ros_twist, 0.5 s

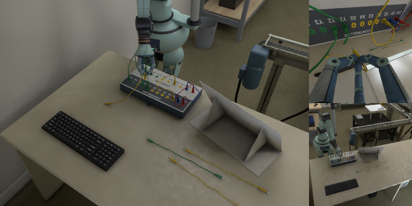R 406 195 182, 45 34 -82, 41 74 53, 6, tips 0 -17 147, 8 -1 141, -7 -3 140. Base. Camera 1336 882 1147, -58 -39 -71, -56 83 0

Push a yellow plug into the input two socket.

twist: {linear: {x: -0.049, y: 0.186, z: -0.099}, angular: {x: 0.35, y: -0.07, z: 0.24}}
gripper: {position: 0.007}
thumb: {thumb_x: 0.000, thumb_y: 0.000, thumb_z: 0.000}
index: {index_x: 0.000, index_y: 0.000, index_z: 0.000}
middle: {middle_x: 0.000, middle_y: 0.000, middle_z: 0.000}
cmd_vel: {linear: {x: 0.000, y: 0.000}, angular: {z: 0.000}}
